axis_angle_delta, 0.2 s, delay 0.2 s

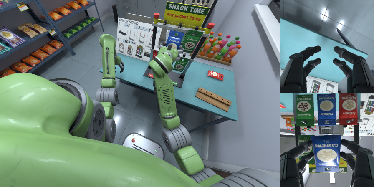R 614 63 309, 95 -1 -31, 1 100 0, 70, tips 19 -45 146, 18 41 147, -18 42 147, -18 -44 147. L 533 418 90, 16 6 -99, -37 93 -1, 32, tips 18 24 147, 18 -24 147, -18 -24 146, -18 24 146. Base. Camera 95 29 641, 47 20 -86, 40 -92 0

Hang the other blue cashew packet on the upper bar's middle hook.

right position: 1.0 -0.1 0.4; rotation: 0.88 0.47 0.02 0.5; gripper: 5.5; thumb: 0.0 0.5 0.0; index: 0.0 -0.8 -0.1; middle: 0.0 -0.8 -0.1; ring: 0.0 0.9 -0.1
left position: 0.0 0.0 0.0; gripper: 3.2; thumb: 0.0 0.0 0.0; index: 0.0 0.0 0.0; middle: 0.0 -0.1 0.0; ring: 0.0 0.0 0.0
base: 0.0 0.0 0.0
